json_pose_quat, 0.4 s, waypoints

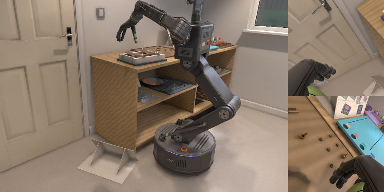R 387 -487 906, 0 2 -100, 23 -97 -2, 30, tips 15 24 124, 24 70 126, 6 70 125, -10 40 66, -21 39 60. L 282 431 1057, 0 0 -100, -100 0 0, 96, tips 15 12 123, 21 -106 124, 4 -106 125, -13 -107 122, -28 -104 102. Base. Camera -586 1580 1254, 50 -78 -37, -83 -55 3
{"right": {"position": [0.387, -0.487, 0.906], "rotation": [0.008, -0.993, -0.118, -0.002], "gripper": 0.030, "thumb": [0.015, 0.024, 0.124], "index": [0.024, 0.070, 0.126], "middle": [0.006, 0.070, 0.125], "ring": [-0.010, 0.040, 0.066], "little": [-0.021, 0.039, 0.060]}, "left": {"position": [0.282, 0.431, 1.057], "rotation": [0.001, -0.707, 0.708, 0.001], "gripper": 0.096, "thumb": [0.015, 0.012, 0.123], "index": [0.021, -0.106, 0.124], "middle": [0.004, -0.106, 0.125], "ring": [-0.013, -0.107, 0.122], "little": [-0.028, -0.104, 0.102]}, "base": [0.000, 0.000, 0.000]}

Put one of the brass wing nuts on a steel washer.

{"right": {"position": [0.366, -0.630, 0.895], "rotation": [-0.002, -0.996, 0.086, -0.003], "index": [0.023, 0.069, 0.126], "middle": [0.006, 0.069, 0.125], "little": [-0.021, 0.039, 0.059]}, "left": {"position": [0.282, 0.431, 1.058], "rotation": [0.001, -0.707, 0.707, 0.002]}}
